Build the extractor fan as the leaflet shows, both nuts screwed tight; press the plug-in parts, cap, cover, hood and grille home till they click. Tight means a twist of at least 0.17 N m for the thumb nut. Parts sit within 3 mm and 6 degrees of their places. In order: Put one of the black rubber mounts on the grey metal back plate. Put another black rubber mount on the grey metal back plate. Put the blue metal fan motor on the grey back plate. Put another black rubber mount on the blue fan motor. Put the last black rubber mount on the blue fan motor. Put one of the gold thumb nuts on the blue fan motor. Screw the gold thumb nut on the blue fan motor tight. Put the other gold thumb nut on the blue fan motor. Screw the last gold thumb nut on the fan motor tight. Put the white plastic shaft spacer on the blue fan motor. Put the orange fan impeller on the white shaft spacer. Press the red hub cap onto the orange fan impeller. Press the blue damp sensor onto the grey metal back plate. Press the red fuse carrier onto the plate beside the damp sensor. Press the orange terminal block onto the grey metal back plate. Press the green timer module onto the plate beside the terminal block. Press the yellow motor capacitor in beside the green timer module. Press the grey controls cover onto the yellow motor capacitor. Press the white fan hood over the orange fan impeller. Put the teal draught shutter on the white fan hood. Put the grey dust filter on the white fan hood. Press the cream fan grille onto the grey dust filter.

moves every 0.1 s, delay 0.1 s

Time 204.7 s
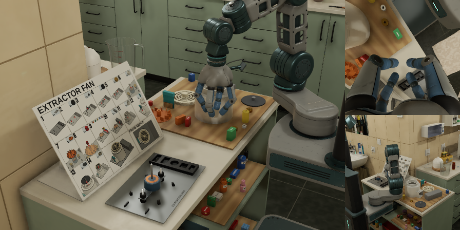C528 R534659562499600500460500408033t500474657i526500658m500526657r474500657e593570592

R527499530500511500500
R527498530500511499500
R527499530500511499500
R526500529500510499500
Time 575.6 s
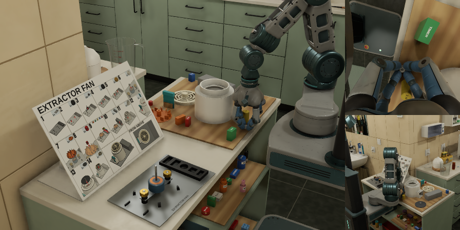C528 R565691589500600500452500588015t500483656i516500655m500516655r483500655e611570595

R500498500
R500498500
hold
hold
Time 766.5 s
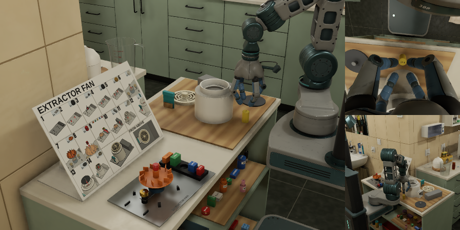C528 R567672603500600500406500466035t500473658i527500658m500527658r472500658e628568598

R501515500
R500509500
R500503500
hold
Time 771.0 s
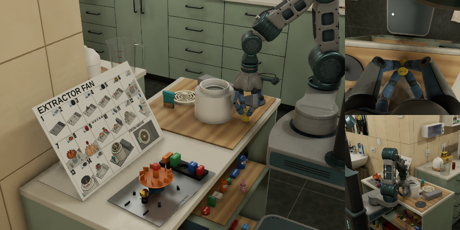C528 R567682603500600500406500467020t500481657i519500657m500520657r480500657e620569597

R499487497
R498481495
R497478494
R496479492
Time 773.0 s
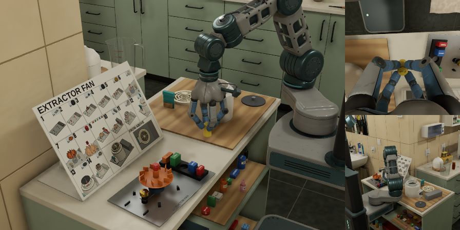C528 R526668551501600500402501480020t500481657i519500657m500520657r480500657e585575585

R470501466500502501500
R471502468500502501500
R478504475t500512494r522501488
R485505483e485511488
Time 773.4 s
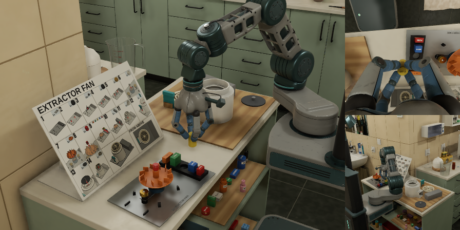C528 R513669536500600501401500483020t500481657i519500657m500520657r480500657e571580576

R489505488
R489505488
R489506488499500500500
R490505489
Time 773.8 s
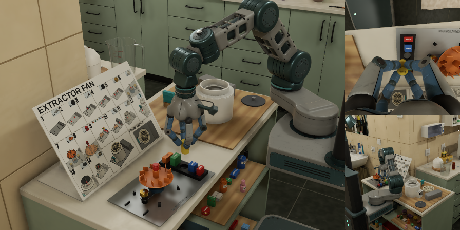C528 R508672531500600501401500483020t500481657i519500657m500520657r480500657e564584571

R494503494
R498501497
hold
hold
hold
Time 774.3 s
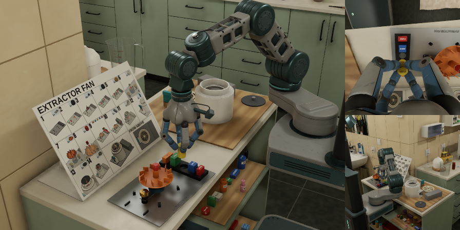C528 R506673528500600500401500483020t500481657i519500657m500520657r480500657e561586569

R501500500
R502501500
R503502499
R503503498
R503503497
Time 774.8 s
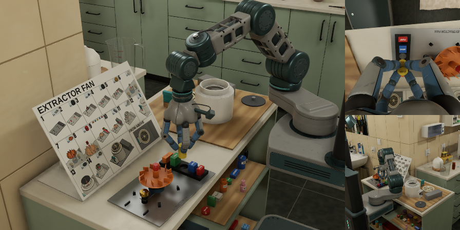C528 R506673528500600500401500483020t500481657i519500657m500520657r480500657e561586569

R502504498
R501505499
R500506500
R500505500
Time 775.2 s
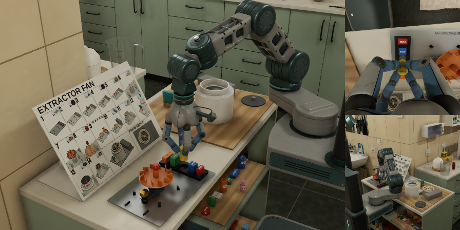C528 R507675527500600500401500483020t500481657i519500657m500520657r480500657e561586568

R500505500
R500506500
R500506501
R500506501
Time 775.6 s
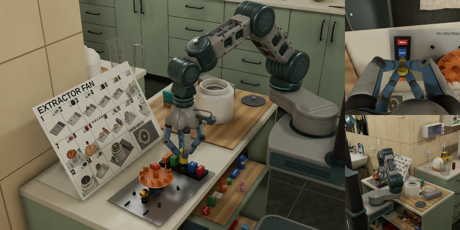C528 R507678527500600500401500483020t500481657i519500657m500520657r480500657e561587568

R500505500
R500505500
R500504500
hold
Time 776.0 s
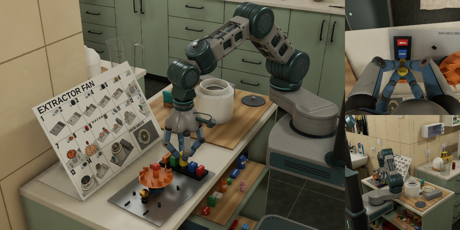C528 R507680527500600500401500483020t500481657i519500657m500520657r480500657e560588567

hold
Rt500511495i479501489r522501488
R500500500i479501489r522501488
R500501500i479501489r522501488
R501501500i479501489r522501488
R501501500i479501489r522501488
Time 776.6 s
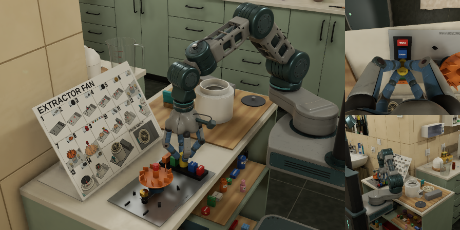C528 R507681527500600500401500483020t500481657i519500657m500520657r480500657e560588567

R501501500i479501488r522501487
R500501499i479501488r522501487
R500501499i479501489r522501488
R500502500i479501489r522501488
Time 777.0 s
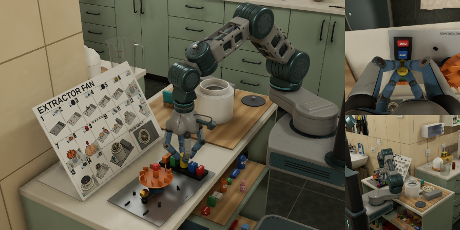C528 R507681527500600500401500483020t500481657i519500657m500520657r481500657e560588567

Ri479501489r522501488
R500501500i479501489r522501488
R500502500i479501489r522501488
Ri479501489r522501488
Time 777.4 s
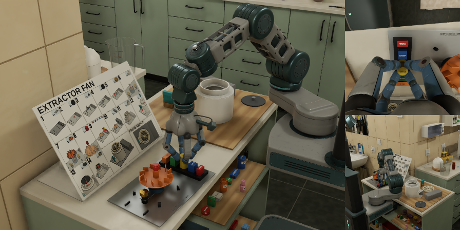C528 R507682527500600500401500483020t500481657i519500657m500520657r481500657e560588567

R500502501i479501489r522501488
R500503501i479501489r522501488
Ri479501489r522501488
R500503500i479501489r522501488
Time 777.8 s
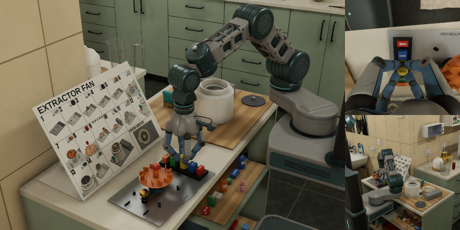C528 R507683527500600500401500483020t500481657i519500657m500520657r481500657e560588567

R500503500i479501488r522501487
R500503500i479501489r522501488
R500503501i479501489r522501488
R500504501i479501488r522501488
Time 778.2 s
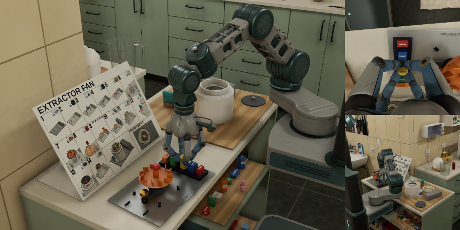C528 R507683527500600500401500483020t500481657i519500657m500520657r481500657e560589567

Ri479501489r522501488
Ri479501489r522501488
Ri479501489r522501488
Ri479501489r522501488
R500503500501501500500t500510495i480501489m500481490r521501488
Rt500505498i490501495m500490496r510501495
R500501500500500500500t500499500i501500500m500501500r499500500
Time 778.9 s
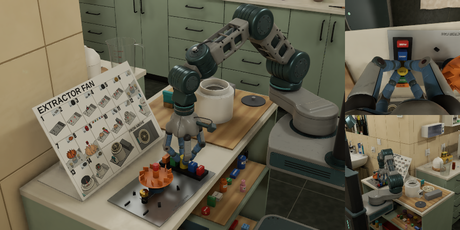C528 R507683527500600500401500483020t500481657i519500657m500520657r481500657e560589567

R500500501t500498500i502500500m500502500r498500500
Rt500497500i503500500m500503500r498500500
hold
Rt500499500
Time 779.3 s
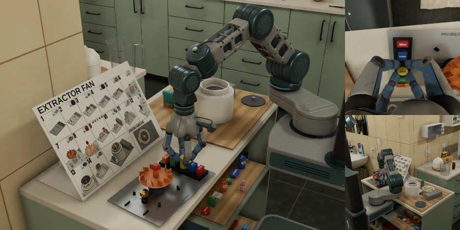C528 R507683527500600500401500483025t500478657i522500657m500522657r478500657e560589567

Rr498500500
R499499500m500502500
R499496500
R499493500m500503501
R500492500
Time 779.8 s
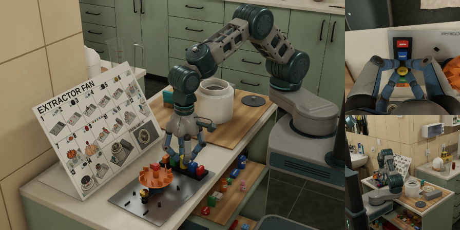C528 R507683527500600500401500483026t500477657i523500657m500522656r477500657e560588567

R500493500m500500501r499500500
R500493500t500499500i501500500
R500493500
R500493500
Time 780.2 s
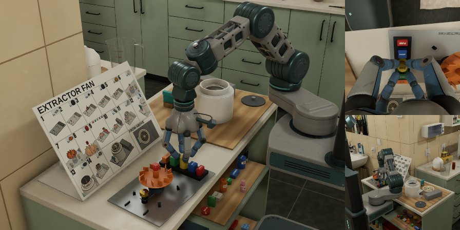C528 R507680527500600500401500483028t500477657i523500657m500524658r476500657e561587567

R500494500
hold
hold
Ri499500500m500498500
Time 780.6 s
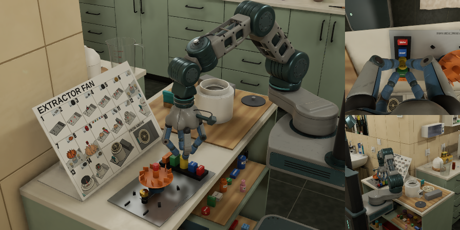C528 R507677527500600500401500483028t500477657i524500657m500524658r476500657e561586568

Rt500504500i495500500m500495500r504500500
Rm500495500
Rt500504500i495500500m500495500r504500500
Rt500504500i495500500m500494500r504500500
Rt500504500i495500500m500495500r504500500
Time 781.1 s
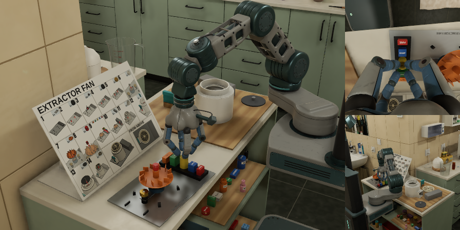C528 R507677527500600500401500483019t500480657i519500657m500519658r479500657e561587568

Rt500504500i495500500m500494500r504500500
Rt500504500i495500500m500494500r504500500
Rt500504500i495500500m500494500r504500500
Rt500504500i495500500m500494499r504500500
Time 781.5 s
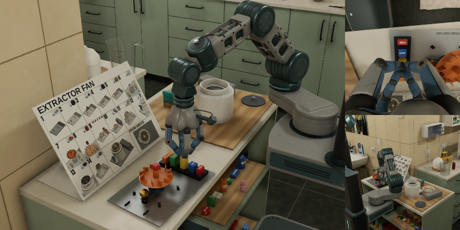C528 R507677527500600500401500483008t500485657i514500658m500512658r484500657e561587568

Rt500504500i494500499r505500500
Rt500505500i493500499m500495499r505500500
Rt500505500r506500500
Rt500506499r507500499
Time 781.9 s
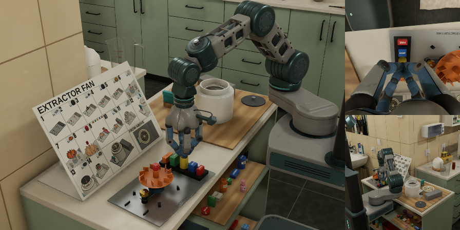C528 R507677527500600500401500483002t500489658i512500659m500510659r487500659e561587568

Rt500504498i492500496m500493496r505500497
Rt500509495i484500492m500485492r513500493
Rt500514492i477500487m500478487r520500488
Rt500517490i473500483m500474484r525500485
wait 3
R500502500
R500503500
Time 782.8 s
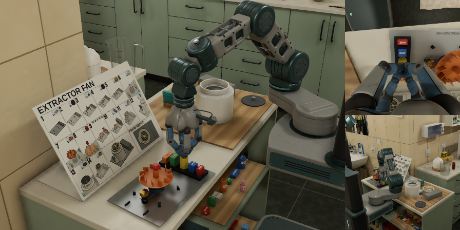C528 R507677527500600500401500483000t500491658i510500659m500509659r490500658e561587568

R500503500
R500502500
R500502500
hold
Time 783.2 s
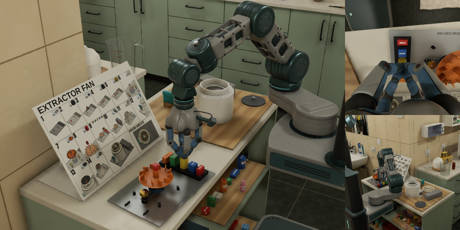C528 R507679527500600500401500483000t500491658i510500659m500509659r490500658e561587567

R500502500
hold
R500503501
R501504501
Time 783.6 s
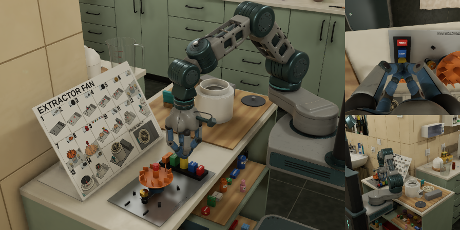C528 R507679527500600500401500483000t500491658i510500659m500509659r490500658e561587567

R501504501
R501505501
R500506501e501505500
hold
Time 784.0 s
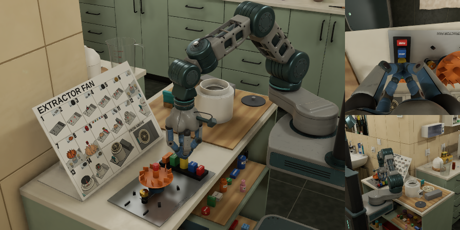C528 R507679527499600500401499483000t500491658i510500659m500509659r490500658e561587567

R501505501
R501505501
R501505501
R501506501
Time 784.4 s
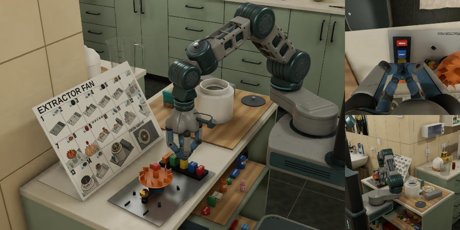C528 R507680527499600500401499483000t500491658i510500659m500509659r490500658e561588567

hold
R501507501i474500484
R501508501
R500500500500500500500
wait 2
Rt500514492i476500485m500476486r521500487
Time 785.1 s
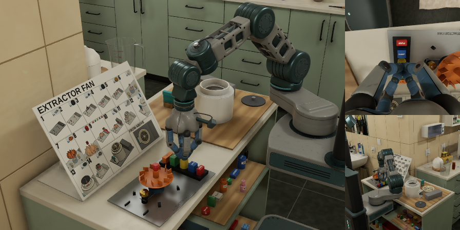C528 R507680527499600499401499483000t500491658i510500659m500509659r490500658e561588568

Rt500510495i482500490m500482491r515500492
Rt500507497i487500494m500488494r510500495
R500500501501500500500m500489494
R500497501t500496499i498500497m500500497r500500498
R501493501t500477502i523500500m500525501r477500501
R500490500t500458500i536500499m500537499r464500499
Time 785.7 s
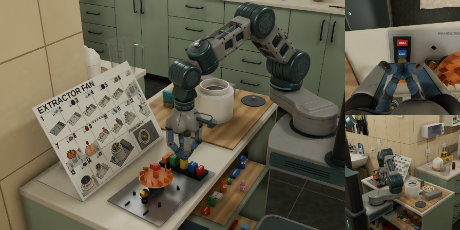C528 R507679527499600500401499483001t500490658i511500660m500510659r488500659e561588567

R500490500t500467499i538500498m500539499r462500499
R502486507500501499500t500478497i527500497m500528497r473500498
R505481515t500490499m500515498
R506478519500502500500i507500499
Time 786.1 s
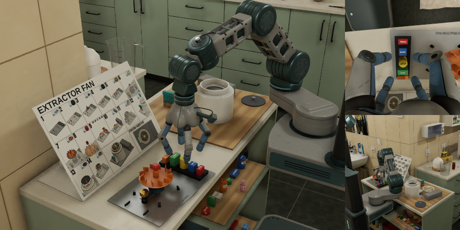C528 R508674528500600500401500484079t500451658i549500658m500549658r450500658e563586569

R506478519t500497500r498500500
R504485512
hold
hold
